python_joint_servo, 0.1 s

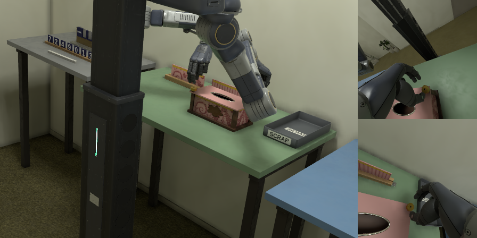R joints 25 38 -64 102 3 -98 58, 505 -107 146, 0 0 -100, 96 -29 0, 36, tips 15 21 125, 23 72 125, 6 72 125, -10 40 66, -21 39 60. L joints 30 70 -85 77 104 -103 -109, 399 109 148, 0 -1 -100, 93 36 -1, 36, tips 15 -21 124, 24 -72 125, 6 -73 125, -10 -40 66, -22 -39 60. Torso joints 632. Base. Camera -1058 -1076 764, 70 60 -39, 68 -73 10
right.servo_j([0.434, 0.666, -1.111, 1.778, 0.057, -1.715, 1.014])
right.gripper.move(0.036)
right.move_thumb(0.015, 0.021, 0.125)
right.move_index(0.023, 0.072, 0.125)
right.move_middle(0.006, 0.072, 0.125)
right.move_ring(-0.010, 0.040, 0.066)
right.move_little(-0.021, 0.039, 0.060)
left.servo_j([0.517, 1.221, -1.482, 1.341, 1.823, -1.806, -1.895])
left.gripper.move(0.036)
left.move_thumb(0.015, -0.021, 0.124)
left.move_index(0.024, -0.072, 0.125)
left.move_middle(0.006, -0.073, 0.125)
left.move_ring(-0.010, -0.040, 0.066)
left.move_little(-0.022, -0.039, 0.060)
torso.move(0.632)
base.move(0.000, 0.000, 0.000)

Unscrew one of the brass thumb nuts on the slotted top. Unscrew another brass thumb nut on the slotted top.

right.gripper.move(0.035)
right.move_thumb(0.015, 0.022, 0.124)
right.move_middle(0.006, 0.073, 0.125)
right.move_ring(-0.010, 0.040, 0.067)
left.servo_j([0.512, 1.220, -1.484, 1.337, 1.819, -1.810, -1.905])
left.gripper.move(0.037)
left.move_ring(-0.010, -0.040, 0.067)
left.move_little(-0.021, -0.039, 0.060)
